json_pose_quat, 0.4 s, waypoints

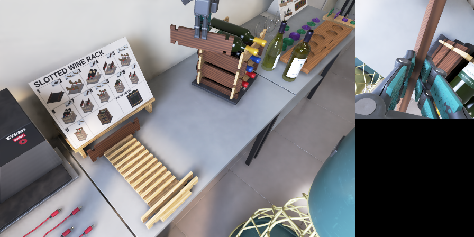R 786 -192 1212, 0 0 -100, 40 -92 0, 12. Base. Camera 276 491 1708, 43 -46 -77, -73 -68 0
{"arm": {"position": [0.786, -0.192, 1.212], "rotation": [0.002, -0.979, -0.206, -0.003], "gripper": 0.012}, "base": [0.000, 0.000, 0.000]}

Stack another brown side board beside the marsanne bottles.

{"arm": {"position": [0.772, -0.310, 1.226], "rotation": [-0.001, -0.997, -0.081, -0.003], "gripper": 0.000}}
